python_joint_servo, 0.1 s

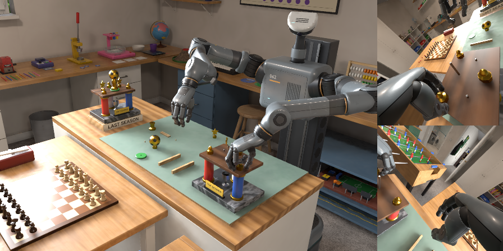R joints 97 65 -86 105 77 -57 53, 655 -109 252, 0 0 -100, 97 25 0, 30, tips 17 24 124, 26 70 124, 6 70 124, -13 40 67. L joints 83 73 -82 103 93 -43 9, 648 178 174, 2 -1 -100, -77 63 -2, 30, tips 17 -23 123, 26 -70 125, 6 -70 125, -13 -40 67. Torso joints 561. Base. Camera 1521 832 799, -63 -66 -40, -73 68 2
right.servo_j([1.688, 1.143, -1.502, 1.829, 1.350, -1.003, 0.917])
right.gripper.move(0.030)
right.move_thumb(0.017, 0.024, 0.124)
right.move_index(0.026, 0.070, 0.124)
right.move_middle(0.006, 0.070, 0.124)
right.move_ring(-0.013, 0.040, 0.067)
left.servo_j([1.452, 1.283, -1.431, 1.799, 1.616, -0.753, 0.165])
left.gripper.move(0.030)
left.move_thumb(0.017, -0.023, 0.123)
left.move_index(0.026, -0.070, 0.125)
left.move_middle(0.006, -0.070, 0.125)
left.move_ring(-0.013, -0.040, 0.067)
torso.move(0.561)
base.move(0.000, 0.000, 0.000)

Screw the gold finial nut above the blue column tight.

right.servo_j([1.690, 1.142, -1.501, 1.827, 1.352, -1.005, 0.915])
left.servo_j([1.427, 1.293, -1.444, 1.909, 1.229, -0.822, 0.758])
left.move_thumb(0.018, -0.023, 0.123)
left.move_index(0.025, -0.069, 0.125)
torso.move(0.559)
